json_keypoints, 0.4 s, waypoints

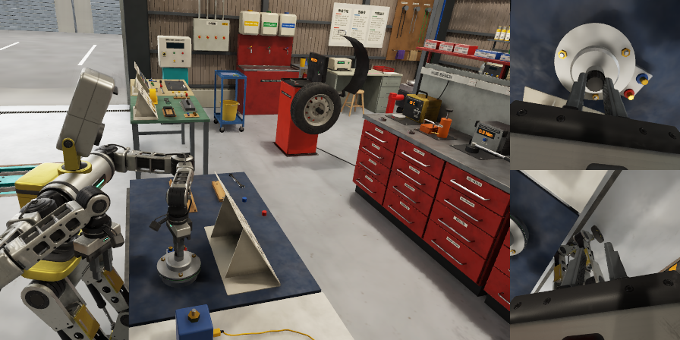R 263 -332 231, 0 0 -100, -35 -94 0, 29. L 396 -64 109, 0 0 -100, -55 84 0, 26. Base. Camera 657 -1073 886, -2 91 -41, 100 5 6
{"right": {"points": [263.1, -332.4, 351.3, 271.6, -309.3, 231.3, 254.5, -355.7, 231.3]}, "left": {"points": [396.0, -63.4, 229.2, 383.2, -44.4, 109.2, 408.2, -82.7, 109.2]}, "base": [0.0, 0.0, 0.000]}

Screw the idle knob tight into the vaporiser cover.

{"right": {"points": [263.2, -333.3, 351.3, 271.7, -310.2, 231.2, 254.6, -356.6, 231.3]}, "left": {"points": [396.0, -63.4, 227.2, 379.8, -38.3, 107.2, 411.5, -88.8, 107.2]}, "base": [-0.4, 0.0, 0.000]}
